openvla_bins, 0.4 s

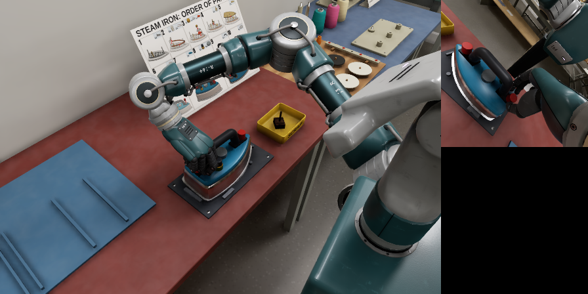R -52 43 792, -1 69 73, 89 33 -31, 25, tips 15 26 125, 24 66 125, 6 67 125, -10 40 66, -21 39 59. Base. Camera 707, 0 -69 -72

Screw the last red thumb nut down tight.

128 128 128 128 128 128 39 128 133 128 128 125 128 128 124 128 128 128 128 128 128 128 128 128 128
